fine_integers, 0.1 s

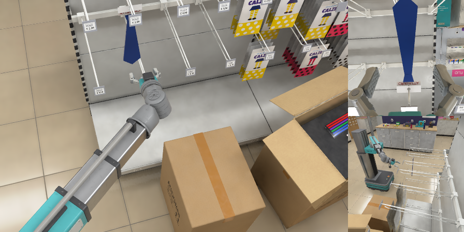R 685 -550 1052, 94 0 -34, 0 100 0, 70. Camera -122 -340 2102, 49 -21 -84, -29 -95 7
68524,-55031,105233,-43,19181,-9,6974

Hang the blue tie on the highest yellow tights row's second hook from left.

done
